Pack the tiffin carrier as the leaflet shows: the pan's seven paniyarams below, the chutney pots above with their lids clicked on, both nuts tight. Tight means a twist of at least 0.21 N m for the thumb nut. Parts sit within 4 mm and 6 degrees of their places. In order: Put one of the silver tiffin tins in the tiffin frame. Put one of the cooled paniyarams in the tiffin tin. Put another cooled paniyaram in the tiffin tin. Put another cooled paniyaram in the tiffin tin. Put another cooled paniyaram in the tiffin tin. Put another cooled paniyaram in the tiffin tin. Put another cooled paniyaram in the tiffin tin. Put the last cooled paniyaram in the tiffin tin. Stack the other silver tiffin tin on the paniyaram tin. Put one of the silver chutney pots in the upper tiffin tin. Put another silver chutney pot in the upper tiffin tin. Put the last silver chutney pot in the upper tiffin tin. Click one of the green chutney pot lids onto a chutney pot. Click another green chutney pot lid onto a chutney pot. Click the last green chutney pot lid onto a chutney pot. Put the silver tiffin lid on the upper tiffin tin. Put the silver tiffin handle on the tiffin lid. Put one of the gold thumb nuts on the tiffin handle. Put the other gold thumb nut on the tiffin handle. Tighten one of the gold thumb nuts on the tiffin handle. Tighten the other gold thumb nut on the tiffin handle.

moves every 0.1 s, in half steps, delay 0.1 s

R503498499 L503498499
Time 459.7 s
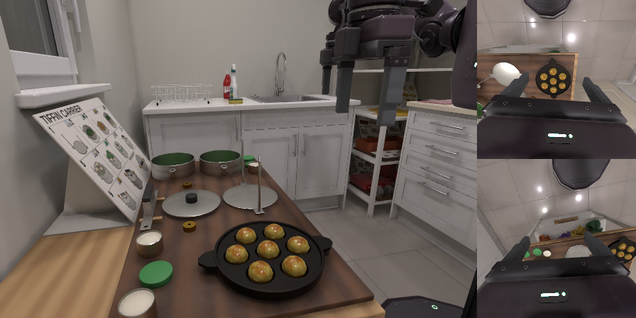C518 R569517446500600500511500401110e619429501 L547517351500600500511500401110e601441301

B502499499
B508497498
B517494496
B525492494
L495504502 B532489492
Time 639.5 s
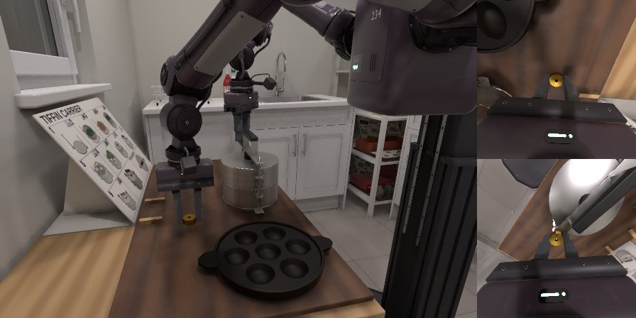C518 R502545433500600500449500414027e531435490 L473574375500600500403500478027e520467330

L550404517500470500500
L569410524498458499500
L583422532498448499500e520460483
L590430535501444498500e522454489
L594432535501442498500e524444497
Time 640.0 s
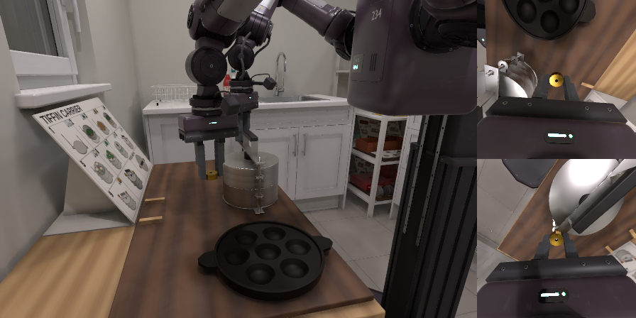C518 R502545433500600500449500414027e531435490 L487550380499600500415499448027e526456322

L589438533499444497500e524440506
L577446529499450497500e522448509
L562458523501462498500e516468504
L544470516501474498500
L525482508501484498500
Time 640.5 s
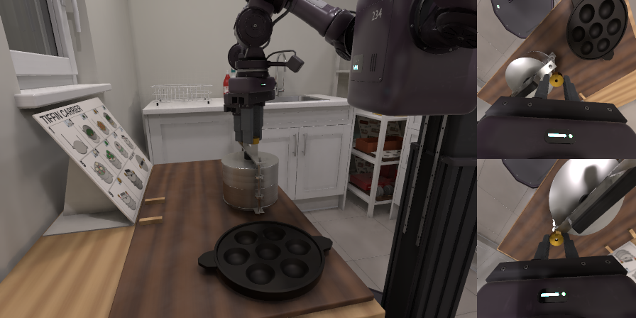C518 R502545433500600500449500414027e531436490 L509534388499600500448500415027e533442322

L512492504
L504498502
hold
hold
hold
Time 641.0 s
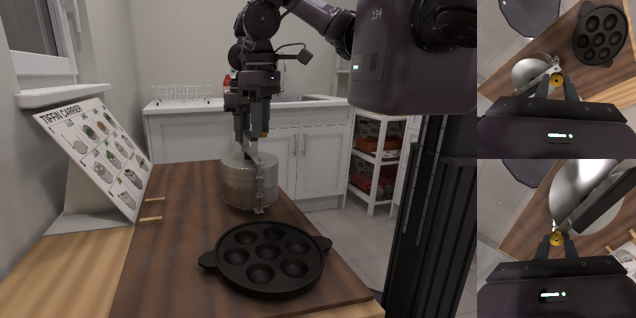C518 R502545433500600500449500414027e531436490 L512532389500600500454500411027e534441322

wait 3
L502518501
L501538503
L499546502
L500544500
L502532501
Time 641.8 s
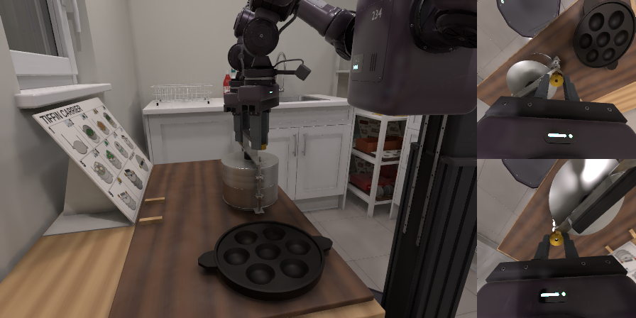C518 R502545433500600500449500414027e531436490 L511540390501600500454500411027e531445323

L502518501
L503512499
L503512499
L503508499
hold
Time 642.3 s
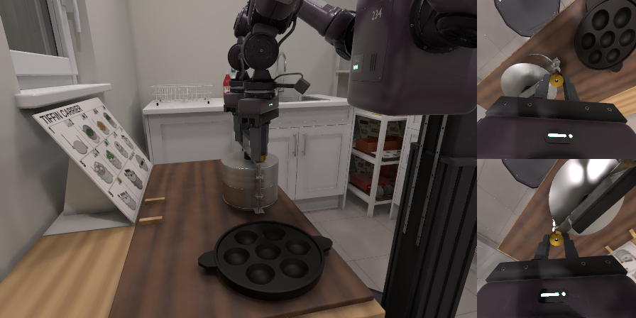C518 R502545433500600500449500414027e531436490 L511545390500600500454500411027e529448323

hold
R500500500500550500500e495508502 L504500500500550500500e502486510
R502500501500600500500 L504500502500600500500
R500498500500616500500 L502500501500616500500
R500498500500618500500 L503500499500618500500e507478513
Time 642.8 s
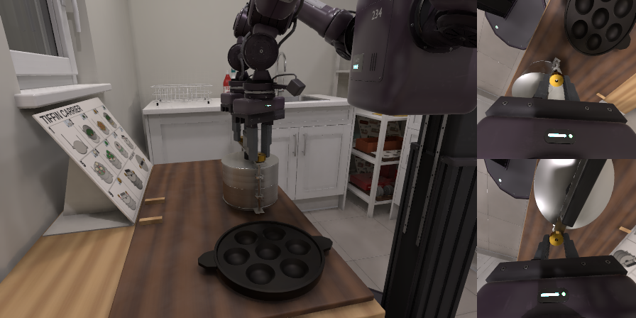C518 R502545433500600500415500447027e531437491 L511545390500600500418500443027e529446324

R500498500500618500500 L503500499500618500500
R500498500500618500500e490524511 L503500499500618500500
R500498500500618500500 L503500499500616500500
R500498500500618500500 L503500499500616500500e507476517
R500498500500618500500 L502500501500618500500
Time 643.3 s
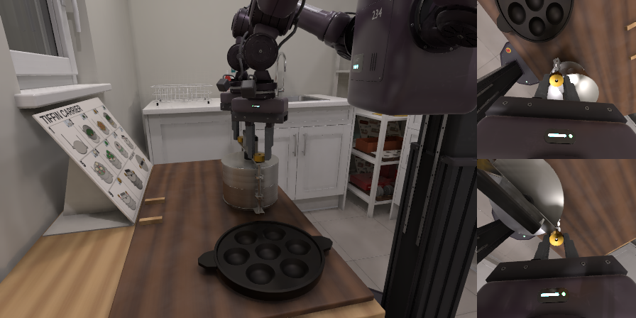C518 R502545433501600500415500553027e528444495 L511545390500600500413500548027e531440327

R500498500502618501500e493522505 L502500501500618500500
R500498500502618501500 L502500501500618500500e509478518
R500498500499618502500 L502500501500618500500
R500498500499618502500e496512503 L502500501500618500500e503490508
R500498500500618500500e499498497 L502498501502618501500
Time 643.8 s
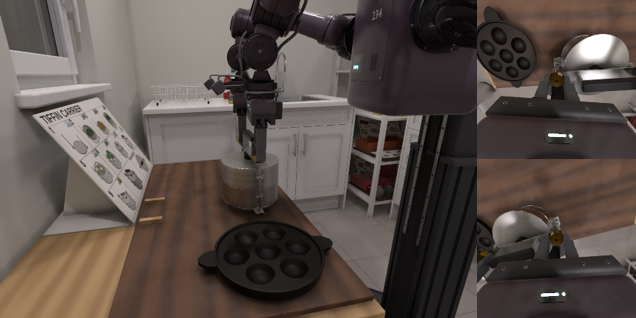C518 R502545433500600500511500599027e526451498 L512545390500600499506500600027e534433332

R500498500500618500500 L502498501502618501500e499500502
R500498500500618500500e499502497 L502498501500616500500e496506498
R499498502500618500500e500496496 L502498501500616500500e496506498
R499498502502618501500 L502498501500618500500e496504500
R499498502500618500500e498498495 L502498501500618500500
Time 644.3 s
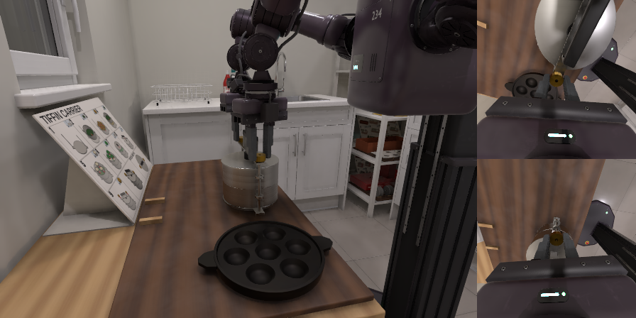C518 R502545432500600500594500533027e526451498 L511546389500600500592500539027e534433332

R499498502500618500500 L502498501500618500500e499502502
R502498501500618500500e499502497 L502498501500618500500
R502498501500618500500e500496496 L502498501501618498500e498504499
R502498501500616500500 L502498501500616500500
R502498501500608500500e495516502 L502498501500608500500
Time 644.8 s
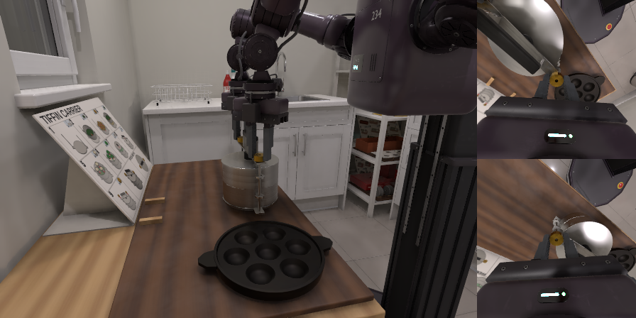C518 R502546433500600500571500430027e526451498 L511546390500600500575500434027e535432332

R502498501500568500500 L502498501500568500500
R502498501500524500500 L502498501500524500500
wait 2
R502498501500500500515 L503498499500500500514
R502498501500500500509 L503498499500500500508
hold
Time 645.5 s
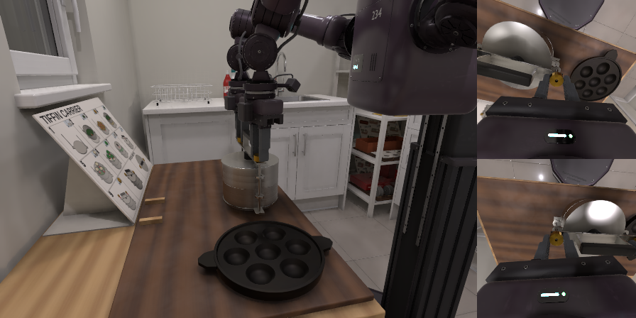C518 R502546433500600500537500407027e526453499 L511546390500600500542500409027e536430334

hold
hold
hold
R503498499500492500500 L502500501500492500500
R503500499500450500500 L502500501500450500500
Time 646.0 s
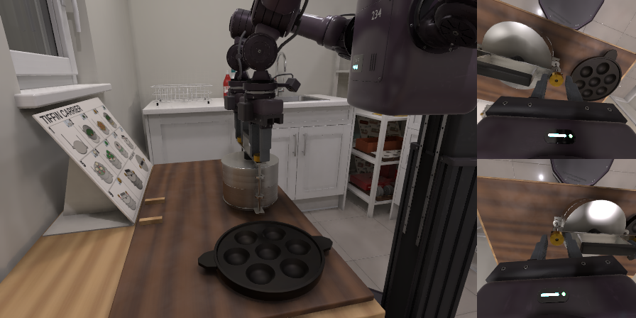C518 R502545433500600500537500407036e526453499 L511545390500600500542500409035e536430334

R503502499500406500500e501484489 L503498499500406500500
R503502499500386500500 L503498499500386500500
R503500499500382500500e504478488 L503498499500384500500
R503498499499382502500 L503500499500384500500
R503498499499382502500e506476488 L502500501500382500500
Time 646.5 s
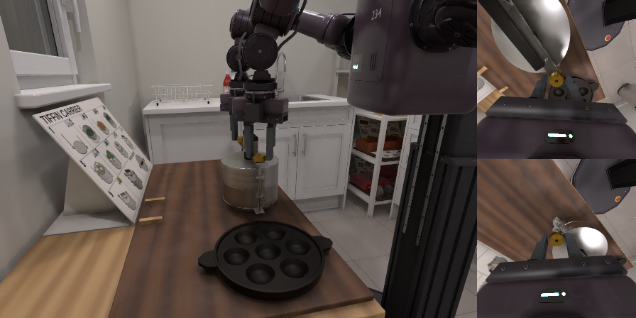C518 R502546433500600500593500463036e527449497 L512545390500600500595500468035e533435330

R502500501500384500500 L502498501500382500500
R502498501500384500500 L500498500497382501500
R503498499500382500500e507476483 L500500500498382499500e489520494
R503500499499382502500 L502500501500384500500
R503498499499382502500 L504498500499384502500
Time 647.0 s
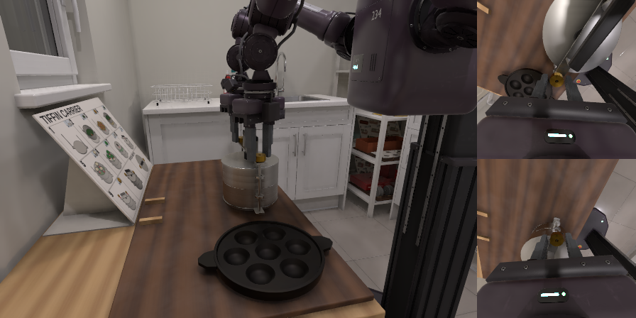C518 R502546433501600500574500568036e529442494 L511546390501600500570500572035e531442326

R502498501499382502500e508474480 L503498499499382502500e493522492
R502498501500384500500 L503500499500382500500
R502498501500384500500e500494491 L503500499500382500500
R503498499499382502500 L502498501500382500500
R502498501499382502500e497504501 L501498503500384500500e495516497
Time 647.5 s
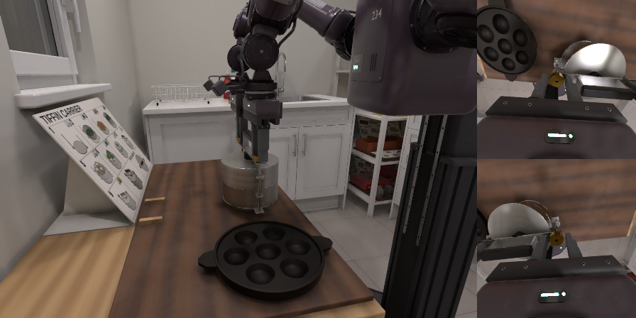C518 R502546433501600500482500598036e531437490 L512546390500600500477500597035e529448323

R502498501500384500500 L502500501500384500500e498502504
R502500501500384500500e496506500 L503498499498382499500e500494504
R503498499499382502500e495510504 L504498500500382500500
R503500499500382500500e497506501 L502500501500382500500e498502504
R502498501500382500500e497502496 L502500501500382500500e499494506
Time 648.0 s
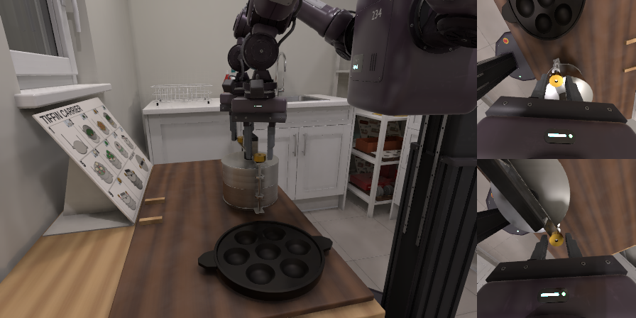C518 R502546433500600500401500516036e531437491 L511545390500600500401500510035e528450322

R502498501500382500500e498502499 L502498501500384500500
R502500501500384500500 L503498499500384500500
R503500499500392500486 L503498499500390500486e496510503
R503498499500432500500 L503498499500432500500
R502498501500476500500 L502500501500478500500
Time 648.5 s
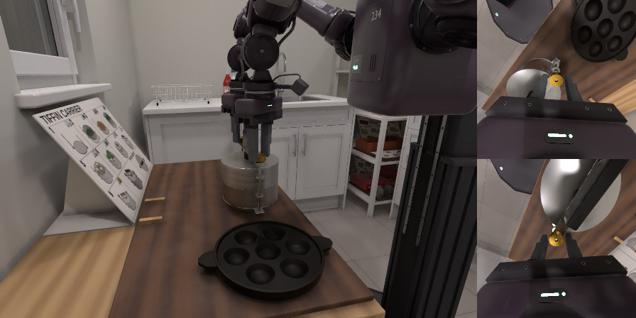C518 R502546433500600500433500426036e531435489 L511545390500600500437500422035e528451322

R502498501 L502500501
L502498501500500500500
hold
hold
L503498499500500500494
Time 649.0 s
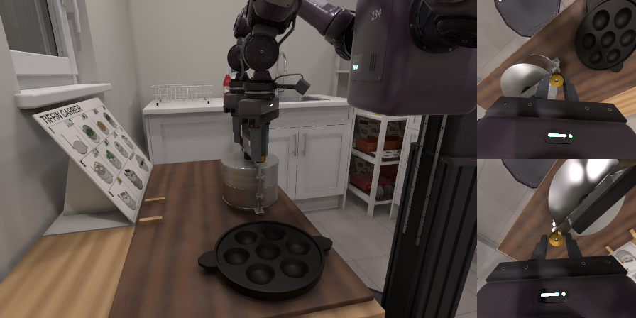C518 R502546433500600500449500414032e532434489 L511546390500600500454500411027e528451322

hold
hold
R503500499500508500493 L503498499500508500500
R503500499500550500504 L503498499500550500500e502488510
R503500499500594500500 L503498499500594500500
R503500499500614500500 L503498499500614500500
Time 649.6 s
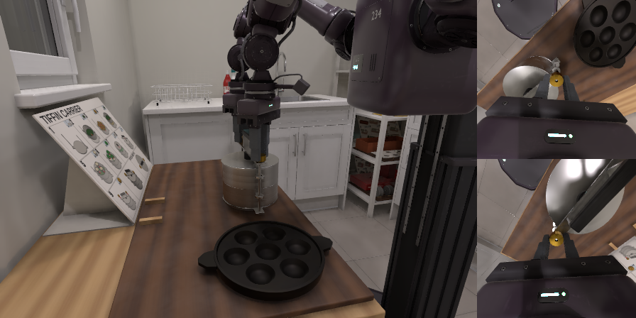C518 R502546433500600500436500423028e531435490 L511546390500600500440500420026e528450323

R503498499500618500500 L503498499500616500500e503480511
R503498499500618500500 L503498499500618500500
R501498498500616500500e491524509 L503498499500618500500e505478512
R501498498500618500500 L501498498500618500500
R501498498500618500500 L501498498500618500500e507478513
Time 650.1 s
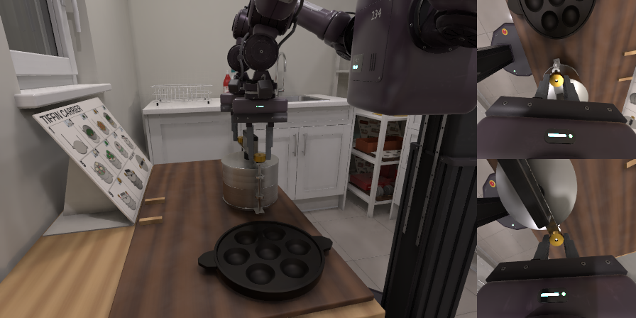C518 R502546433500600500402500522028e529442494 L512546390500600500402500517026e530445325

R500498500500618500500 L501498498500616500500
R500498500500618500500e492522507 L502498501500616500500e506478514
R500498500500618500500 L503498499500618500500
R500498500500618500500 L500498500500618500500e508476515
R500498500500618500500 L500498500500618500500
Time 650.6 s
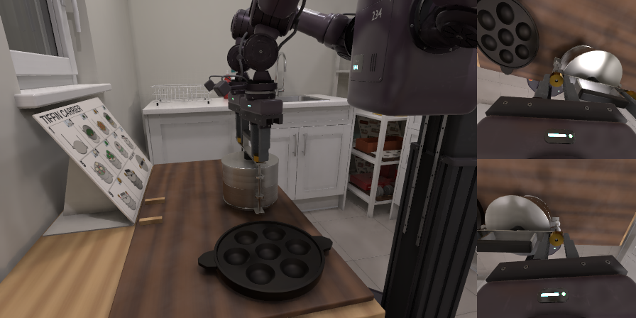C518 R502546433500600500478500598028e527449497 L512546390500600500472500596026e532439328

R500498500500616500500e497506501 L500498500500618500500
R500498500500616500500e500494496 L500498500500616500500
R500498500500618500500 L502498501502616501500
R502498501500618500500e499498497 L502498501502618501500e503494504
R502498501500618500500e500494496 L502498501500618500500e500500500
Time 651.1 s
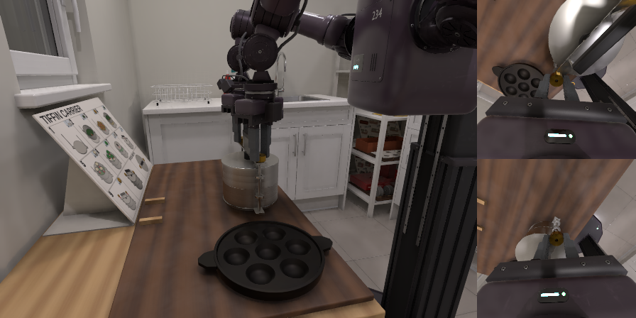C518 R502546432500600500578500563028e526452498 L512546390500600500574500567026e534433332

R502498501500618500500 L502498501500618500500e496506498
R502498501500618500500e499498497 L502498501500618500500
R502498501500618500500 L502498501500618500500e498502499
R502498501500616500500e499498497 L502498501500618500500
R502498501501616498500e499496497 L502498501500616500500
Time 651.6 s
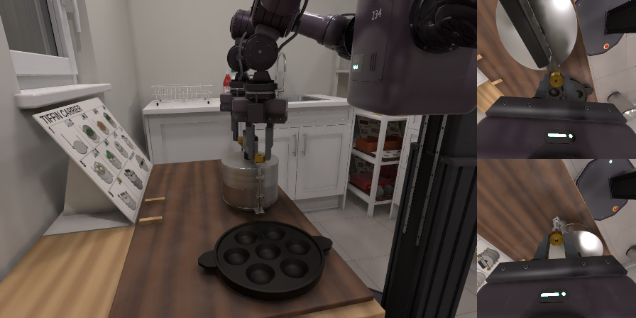C518 R502546432500600500590500457028e526452498 L511546390500600500592500462026e534433332

R502498501500610500500 L502496501500608500500
R502498501500568500500 L502496501500568500500
R502498501500524500500 L503496499500524500500
hold
hold
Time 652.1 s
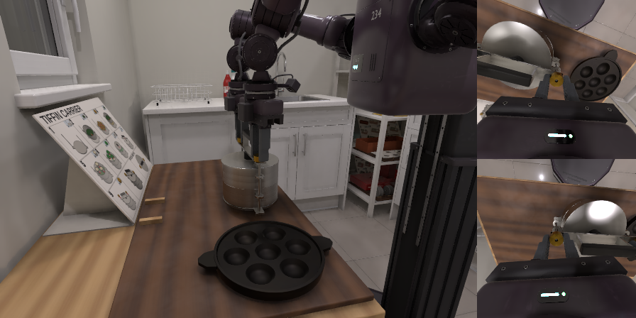C518 R502546433500600500537500407028e526453498 L511546390500600500542500409026e536429335

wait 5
R502498501500498500515 L503496499500500500514
R502498501500498500508 L503496499500500500509
hold
L503496499
hold
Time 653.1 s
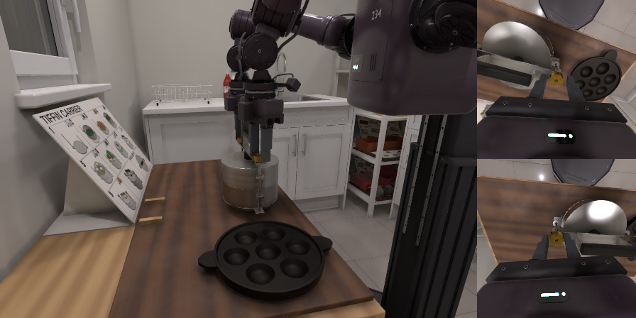C518 R502546433500600500537500407039e526453498 L512545390500600500542500409040e536429335

hold
hold
hold
R503498499500474500500e502490496 L503498499500474500500
R503498499500426500500 L503498499500426500500
R503498499500394500500e505480491 L503498499500394500500
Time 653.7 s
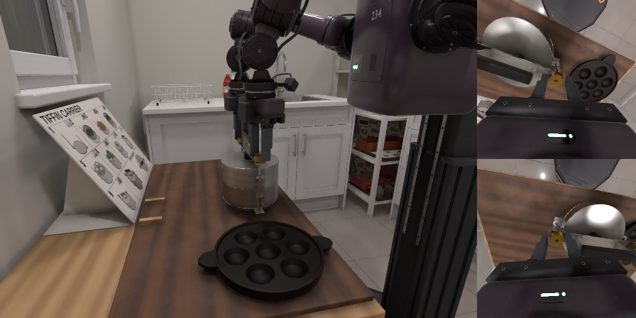C518 R502546433500600500551500414036e526452498 L512545390500600500555500417035e536429334

R503498499500384500500 L503500499500384500500
R503498499500382500500e506476489 L502500501500382500500
R503498499500382500500 L502498501500382500500
R503498499500384500500e505478487 L502498501500382500500
R503500499500384500500 L503500499500382500500
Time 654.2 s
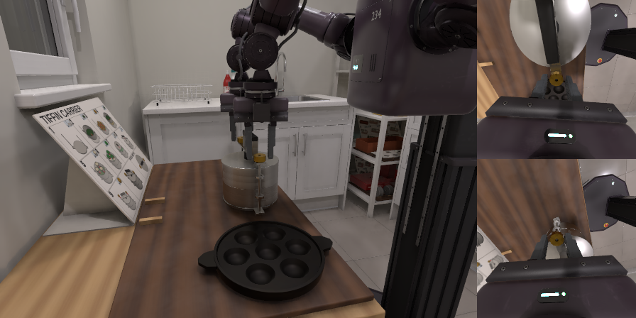C518 R502546433500600500600500507036e527446496 L512545390500600500599500513035e533436329

R502500501499382502500e507476486 L503500499500384500500e490520493
R502498501499382502500 L500498500500384500500
R503496499500382500500 L502498501499382502500
R503498499500384500500e507476481 L502498501499382502500
R502500501500384500500e505484487 L503500499500384500500
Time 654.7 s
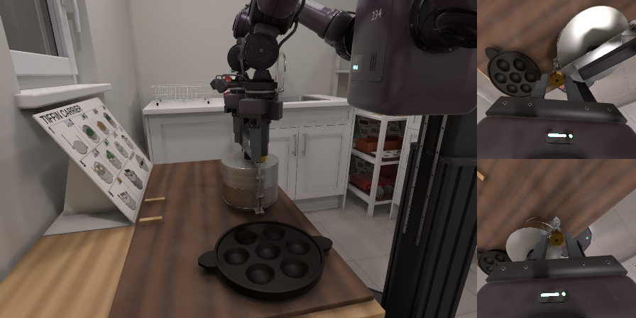C518 R502546433500600500547500588036e530440492 L511545389500600500542500591035e531443325

R502498501500382500500 L503500499500384500500
R502498501500382500500e498502499 L502498501500382500500e493518496
R502498501499384502500 L502498501500382500500
R502500501497384501500e497504501 L502500501500382500500
R503498499500382500500e496504500 L503500499500384500500
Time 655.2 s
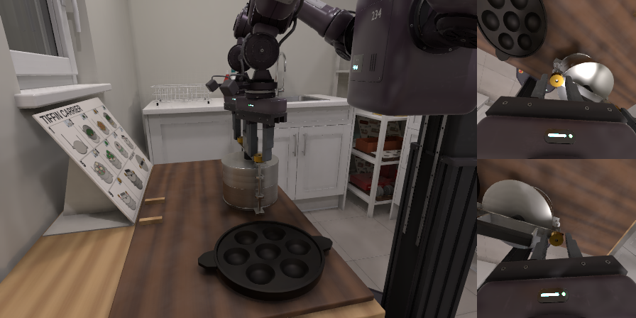C518 R502546433500600500433500574036e531437490 L511545389500600500429500570035e529448323

R503498499500382500500e496506498 L502498501500384500500e498500504
R502500501500382500500e499502497 L502498501500382500500e501494507
R502498501500382500500e498502499 L504498500500382500500
R503498499500384500500e497500496 L504500500500384500500e498498504
R503500499500384500500 L503500499500384500500e499494506
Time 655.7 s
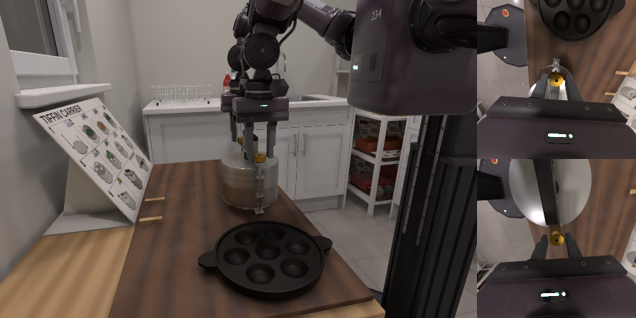C518 R502546433500600500402500482036e531437491 L512545390500600500403500477035e528450322

R502500501499382502500 L502498501500382500500
R502498501499408502486 L502498501501408498486
R503498499500456500500 L501498498500456500500
hold
L502500501
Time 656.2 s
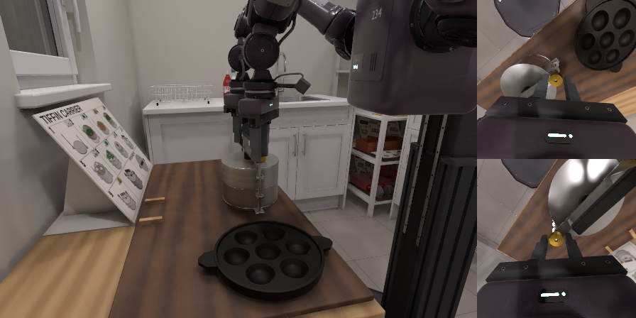C518 R502546432500600500450500413036e532433488 L512545390500600500454500411028e528452322

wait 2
L501500498500500500493
R500498500500500500494 L501500498500500500504
R500498500500528500500 L501500498500528500500e502490505
R500498500500576500500 L502500501500576500500
R502498501500606500500 L502500501500606500500
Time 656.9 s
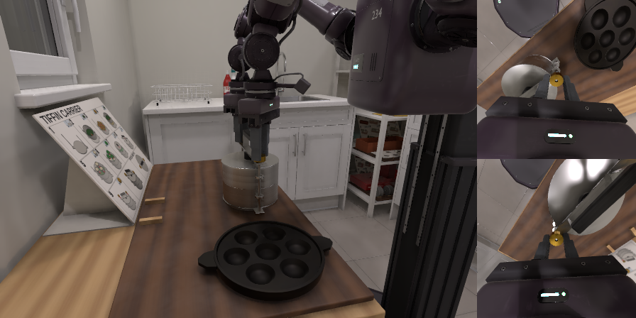C518 R502546433500600500442500418027e532434488 L512545389500600500447500415027e528451322

R500498500500616500500 L502500501500616500500e504480509
R500498500500618500500 L502500501500618500500
R501498498500618500500e490524511 L502500501500618500500
R500498500500618500500 L503500499500618500500
R500498500500618500500 L503500499500618500500e507478513
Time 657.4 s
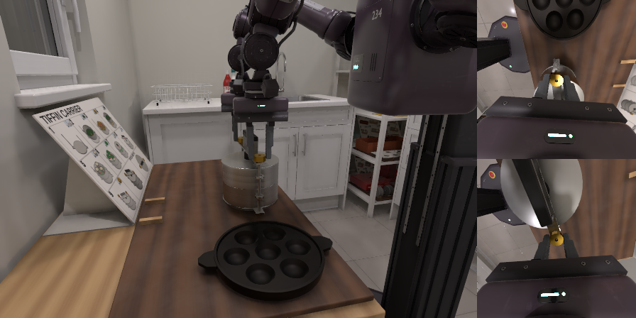C518 R502546433500600500401500511027e529441493 L511545389500600500400500506027e530446324

R500498500500618500500 L504500500500618500500
R500498500500616500500e492522507 L504500500500618500500e507478513
R500498500500616500500 L504500500500618500500
R500498500500618500500 L504498500500618500500
R500498500500618500500e492522507 L504498500500618500500e508476515
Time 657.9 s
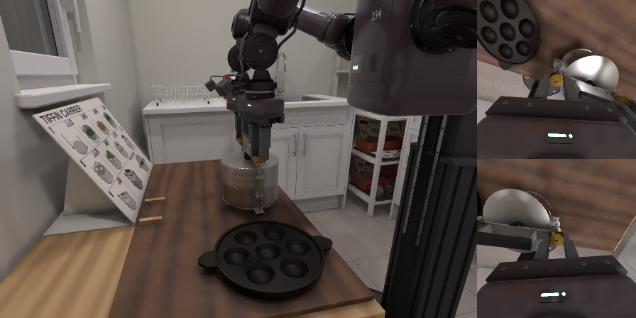C518 R502546433500600500466500594027e527447497 L511545390500600500462500593027e532440327

R500498500500618500500 L504498500500618500500
R499498502500618500500e496510503 L505498498500616500500
R499498502500618500500e499500497 L504498497500616500500
R499498502500618500500 L504498497500618500500
R499498502500618500500e499500497 L504498497498618499500e501496507
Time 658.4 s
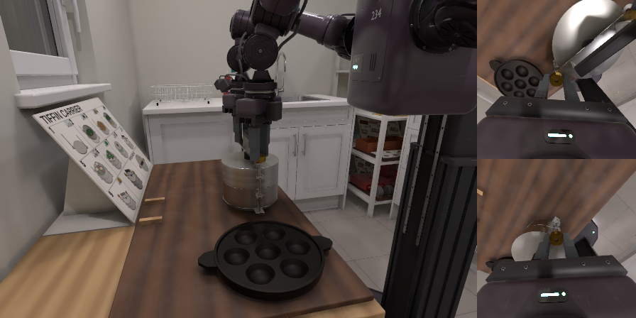C518 R502546432500600500570500571027e526451498 L511545390500600500566500575027e534434331

R499498502500618500500e501492494 L504498497498618499500
R499498502502618501500 L504498497500616500500e497504501
R501498503502618501500e498498495 L504498497500616500500
R501498503501618498500 L502498496500618500500e495508497
R501498503501618498500e498498495 L502498496500618500500
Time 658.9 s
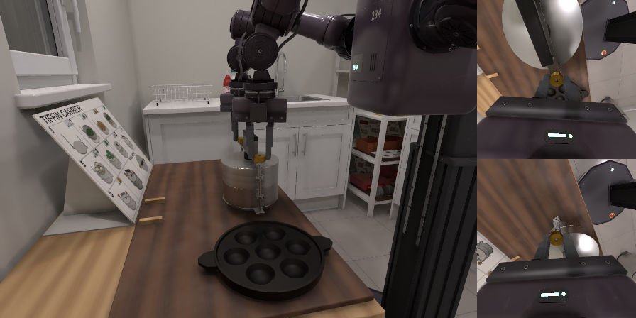C518 R502546432500600499595500467027e526451498 L511545390500600500596500473027e535432332

R502498501501618498500e499494493 L502498496500616500500
R502498501501590498500 L502498496499590502500
R502498501500542500500 L501498498499544502500
R502496501500512500500
hold
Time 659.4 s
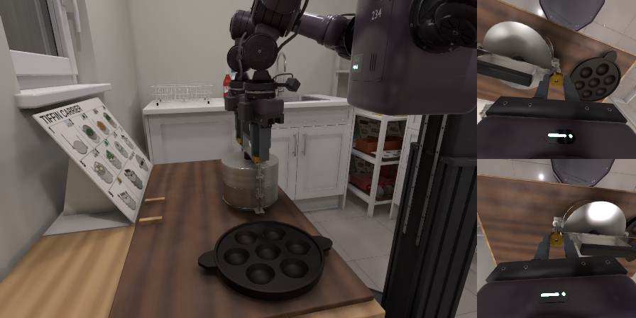C518 R502546433500600500538500408027e526452498 L512545390500600500543500410027e536430334

hold
R502496501500498500514 L501498498500500500514
R502496501500498500509 L501498498500500500508
hold
hold
R503500499
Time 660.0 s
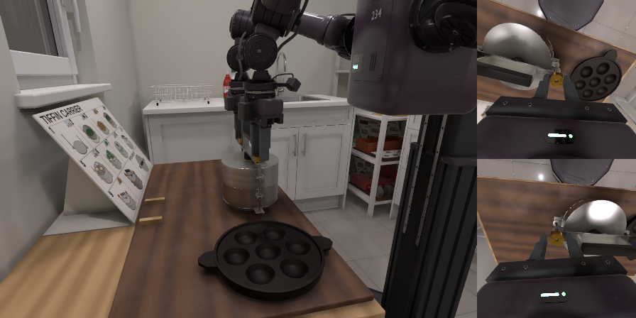C518 R502546433500600500537500407041e526452499 L512545390500600500541500409030e536430334

hold
hold
hold
R503498499500474500500 L503498499499472502500
R503498499500426500500e503484490 L503498499500424500500
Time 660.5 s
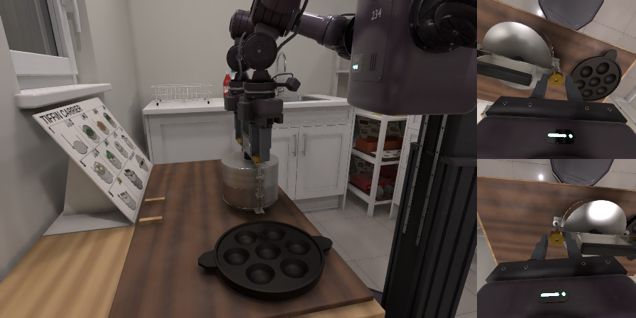C518 R502546433500600500539500408036e526452499 L511545390500600500544500410035e536430334

R502498501500394500500 L503500499500394500500
R501498498500384500500 L501500498500384500500
R503500499499382502500e504478484 L500500500500382500500
R502498501499382502500 L502498501500382500500
R502498501499382502500 L503498499500384500500e491520491
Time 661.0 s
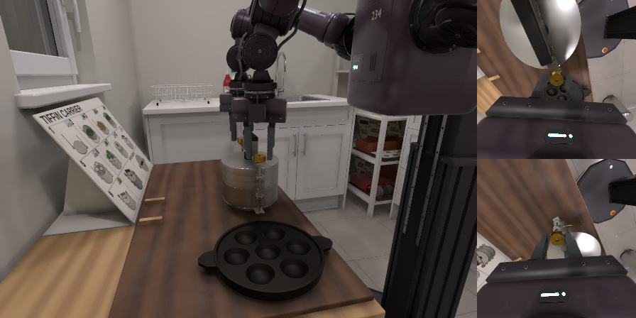C518 R502546433500600500596500474036e527447496 L511545389500600500598500479035e533436329

R503498499500382500500 L503498499500384500500
R503498499502384501500e506474480 L502500501500382500500
R503498499499384502500 L502500501500382500500
R503500499500382500500e508474484 L503498499498382499500
R502500501500382500500 L502498501498382499500
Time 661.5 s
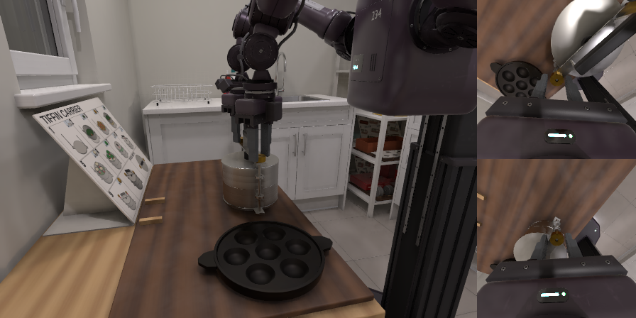C518 R502546433500600500566500575036e529440493 L511545389500600501562499579035e531442325

R502498501499382502500e502492492 L502500501499384502500e491518495
R502498501499384502500 L503500499499384502500
R502498501500384500500e498504499 L503498499500382500500
R503498499500382500500 L502498501500382500500
R503498499500382500500e497504501 L502500501500384500500e492518498
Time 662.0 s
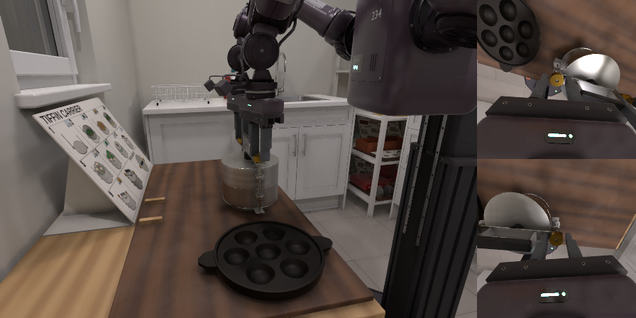C518 R502546433500600500451500587036e531437491 L511545389500600500446500584035e529448323

R502498501499382502500 L502500501500384500500e496504503
R502500501500384500500e497504501 L502498501500382500500e500494504
R503498499500384500500 L504498500500382500500
R503500499500382500500e496506500 L504498500500382500500e498502504
R502498501500382500500 L503500499500382500500e500492509
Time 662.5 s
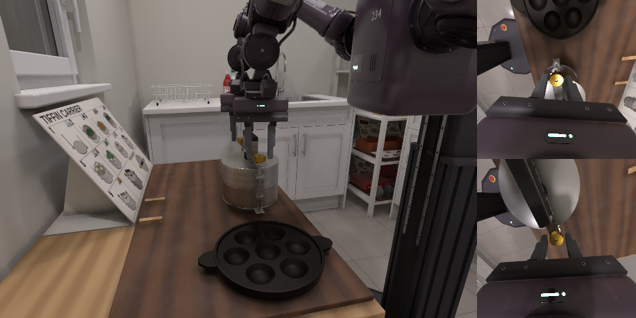C518 R502546433500600500400500494036e531436490 L512545390500600500401500488035e529450322

R502500501500382500500e497504501 L500498500500384500500
R502498501499382502500 L502498501500384500500
R502500501500410500487 L502500501500410500487
R503498499500458500500 L503500499500456500500
R503498499500490500500
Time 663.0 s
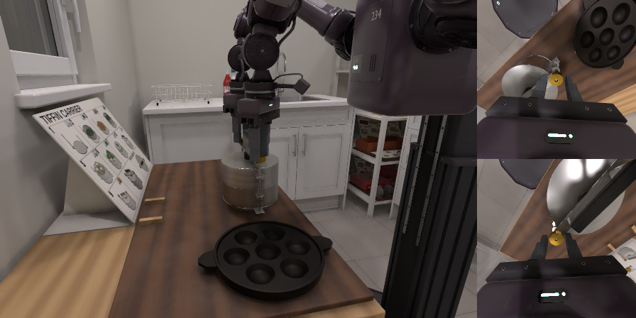C518 R502546433500600500448500414035e531435490 L511545390500600500453500412035e528452322

hold
L502498501
R503498499500500500493
R503498499500526500504 L501498498500526500500e502490505
R503498499500574500500 L501498498500574500494
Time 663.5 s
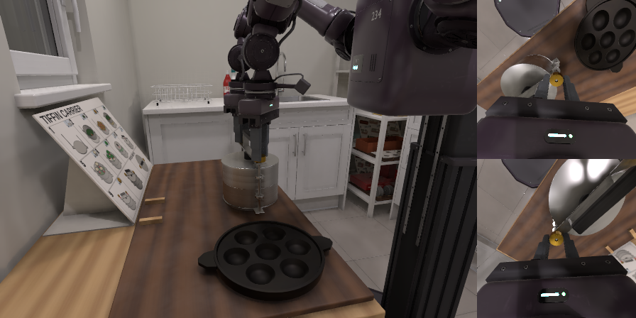C518 R502546433500600500447500415028e532435489 L512545390500600500452500412027e528453322

R503498499500608500500 L501498498500608500500
R500498500500618500500 L501498498500618500500e503478511
R500498500500618500500 L503498499500616500500
R500498500500618500500 L503498499500618500500
R500498500500616500500e492524512 L503498499500618500500e506478510
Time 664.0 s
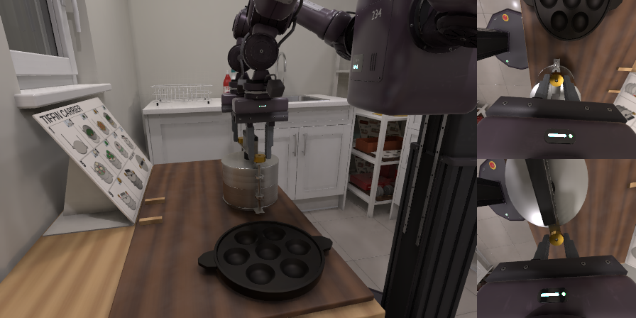C518 R502546433500600500401500489028e529441493 L511545390500600500401500483027e529448323

R500498500500616500500 L503498499500618500500
R500498500500618500500 L503498499500618500500
R500498500500618500500e494522508 L503498499500618500500e507476513
R500498500500618500500 L503498499500616500500
R500498500500618500500 L503498499500616500500
